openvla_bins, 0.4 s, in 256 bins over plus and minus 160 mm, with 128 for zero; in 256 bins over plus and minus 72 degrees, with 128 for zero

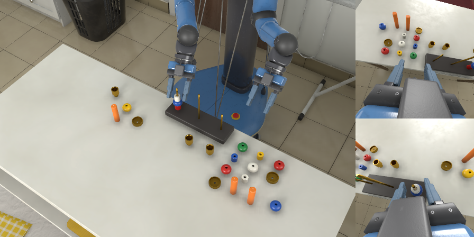R -3 -82 1499, -18 97 14, -96 -20 21, 50. L 273 -42 1388, -37 91 20, -82 -42 38, 54. Camera 1217, -4 -62 -78

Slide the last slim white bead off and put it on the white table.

128 129 132 128 128 128 127 128 128 128 128 128 128 147
